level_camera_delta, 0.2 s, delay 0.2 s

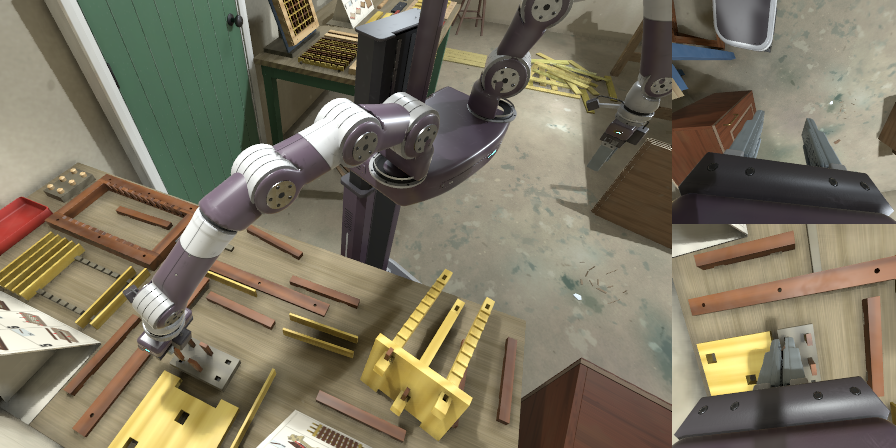R -344 737 298, -28 96 8, 39 4 92, 7. L 718 572 743, 1 100 0, 75 -1 66, 54. Base. Camera 845, 1 75 66, 100 -2 0

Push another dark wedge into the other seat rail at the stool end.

R588466484504479512493 L501500500500500500500 B500500500
